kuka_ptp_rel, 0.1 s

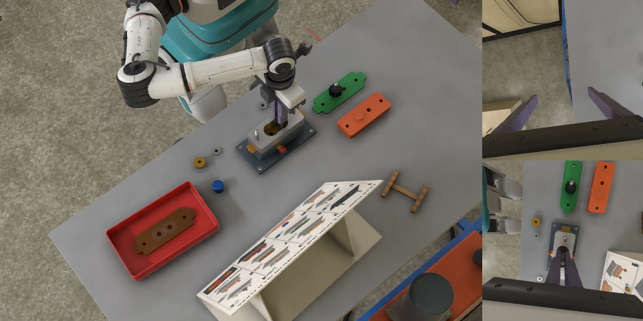R joints 118 38 -100 101 -67 93 -25, 436 -161 1033, 0 0 -100, 100 -5 0, 9. L joints -35 134 26 72 129 -86 4, 493 453 1059, 0 0 -100, 0 -100 0, 128. Torso joints 329. Base. Camera 1082 -727 2562, -36 24 -90, 65 76 -6

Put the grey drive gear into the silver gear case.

R: PTP_REL {A1 -0.11, A2 0.02, A3 -0.04, A4 0.07, A5 -0.11, A6 -0.11, A7 0.03}
R: GRIP(0.1)
